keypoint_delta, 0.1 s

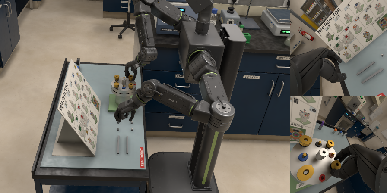R 4 977 1573, 0 100 1, -74 0 68, 26, tips 13 17 104, 21 56 107, 5 56 106, -8 36 47, -18 35 43. L -9 940 1163, 0 100 0, 100 0 4, 33, tips 12 -17 104, 20 -62 106, 5 -62 105, -8 -34 55, -18 -33 50. Base. Camera 1146, 5 57 82, 100 -8 0

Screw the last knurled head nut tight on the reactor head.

R502499498521501525480501477t499499500i499507499m500506499r500498505l500499503 L500500499496501500505501501t500500500i500500500m500500500l500500500 B500500500
